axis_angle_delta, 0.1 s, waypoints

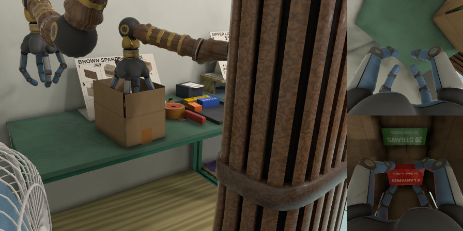R 548 29 943, 0 0 -100, -72 -69 1, 79, tips 0 -50 178, 49 -1 178, -2 49 178, -50 1 178. L 744 293 1033, 7 -2 -100, -9 -100 1, 50, tips 0 35 179, 35 0 179, 0 -35 179, -35 0 179. Base. Camera -439 622 1296, 73 -59 -33, -63 -78 1

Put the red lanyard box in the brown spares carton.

right position: 0.0 -0.2 -7.1; rotation: 0.34 -0.93 0.09 4.3; gripper: 6.4; thumb: 0.0 0.6 -0.2; index: -1.0 0.8 -0.3; middle: 0.8 -0.9 -0.3; ring: 1.1 -0.8 -0.3
left position: 0.0 0.0 0.0; gripper: 5.1; thumb: 0.0 0.1 0.0; index: 0.0 0.0 0.0; middle: 0.0 0.0 0.0; ring: 0.0 0.0 0.0
base: 0.0 0.0 0.0
